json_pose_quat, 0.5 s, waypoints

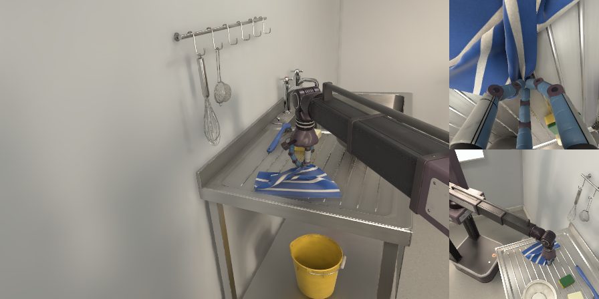R 878 -88 911, 14 -1 -99, 98 -17 14, 2, tips 0 -6 147, 8 7 147, -8 7 147. Camera 48 365 1428, 89 -20 -42, -27 -96 -12
{"arm": {"position": [0.878, -0.088, 0.911], "rotation": [0.047, 0.764, 0.641, 0.051], "gripper": 0.002, "thumb": [0.000, -0.006, 0.147], "index": [0.008, 0.007, 0.147], "middle": [-0.008, 0.007, 0.147]}}

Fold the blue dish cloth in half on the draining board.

{"arm": {"position": [0.867, -0.089, 0.940], "rotation": [0.173, 0.729, 0.636, 0.182], "gripper": 0.013, "thumb": [0.000, 0.012, 0.136], "index": [-0.014, -0.007, 0.132], "middle": [0.014, -0.008, 0.132]}}
